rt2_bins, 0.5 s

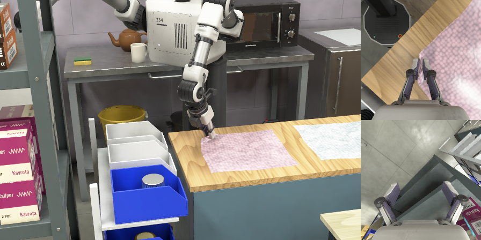R 679 -248 999, 0 0 -100, 0 100 0, 96. L 460 382 839, -50 2 -87, 5 100 -1, 10. Camera 1777 1183 1526, -76 -53 -38, -57 82 -2

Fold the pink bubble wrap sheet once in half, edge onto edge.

0 128 128 128 128 128 128 0 128 132 135 127 128 126 240
